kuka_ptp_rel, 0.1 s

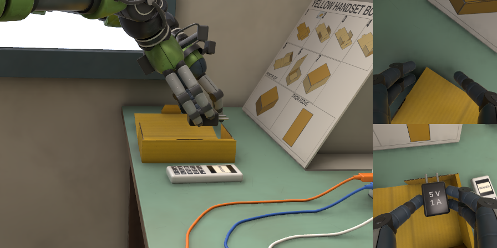R joints -40 -7 96 7 -45 119, 463 31 72, 54 -15 -83, -10 -99 11, 33, tips 0 -25 145, 12 25 146, -12 25 146. L joints 7 -10 91 47 -51 82, 512 216 27, 41 9 -91, 46 -88 12, 60, tips 0 39 146, 12 -38 147, -12 -38 146. Torso joints 743. Base. Camera 281 -893 293, 16 95 -25, 99 -16 4

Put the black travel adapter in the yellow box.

R: PTP_REL {A1 -0.03, A2 -0.07, A3 0.00, A4 -0.03, A5 0.07, A6 0.04}
R: GRIP(18.6)
L: GRIP(59.9)
